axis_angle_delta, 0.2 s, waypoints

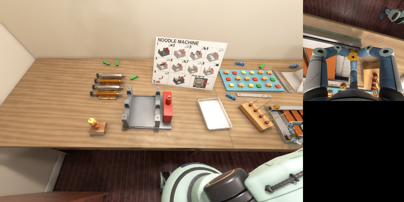R 235 -529 44, 0 0 -100, 29 96 0, 20, tips 0 -19 131, 15 9 131, -14 9 130. Base. Head 0 57. Camera 38 210 696, 54 0 -84, 0 -100 0

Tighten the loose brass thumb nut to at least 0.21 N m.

position: 0.0 0.0 0.1; rotation: 0.00 0.00 -1.00 49.5; gripper: 0.6; thumb: 0.0 1.2 -0.8; index: -1.5 -0.9 -1.2; middle: 1.5 -0.9 -1.2
base: 0.0 0.0 0.0
